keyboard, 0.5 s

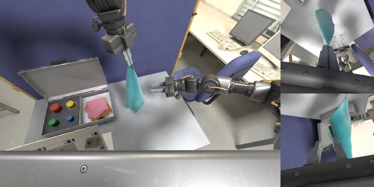R 77 506 376, -93 35 13, -14 0 -99, 30. L -47 282 341, 21 98 -3, 62 -11 78, 2. Base. Head 0 56. Camera 673, 0 83 56, 100 0 0

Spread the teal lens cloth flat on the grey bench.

R> a16 f7 w5 q6 j1 z3 L> x2
